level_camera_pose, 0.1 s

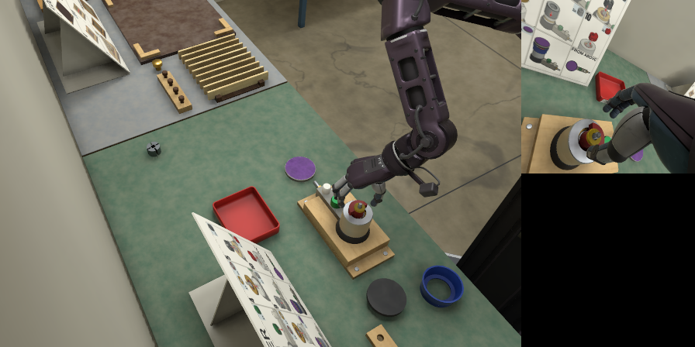R 194 716 508, 0 100 1, -100 0 6, 50, tips 13 8 105, 20 71 106, 5 71 105, -9 34 56, -17 33 50. Base. Camera 861, 0 78 63, 100 0 0
R548679377500600501400500506050t500500500i500500500m500500500r500500500l500500500 B500500500

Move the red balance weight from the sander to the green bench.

R549680377500600501400500506050i500501500r500500499l500500499
